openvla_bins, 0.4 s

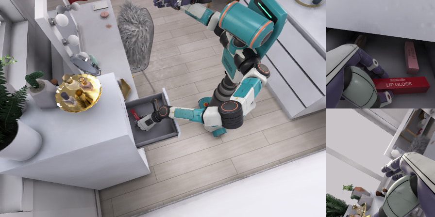R 13 -486 830, -56 68 -48, -83 -44 34, 93, tips 15 -10 122, 21 103 119, 4 105 123, -13 105 119, -28 101 98. L -147 71 1088, -46 -3 89, 68 -66 33, 20, tips 15 -26 122, 24 -60 122, 7 -62 123, -8 -29 64, -17 -31 56. Camera 1018, -2 -45 -89

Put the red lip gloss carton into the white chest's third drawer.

128 128 128 128 128 128 255 128 128 128 128 128 128 128 128 128 128 128 128 128 128 128 127 128 127 128 128 128 64 128 132 128 128 125 128 128 125 128 128 128 129 128 128 128
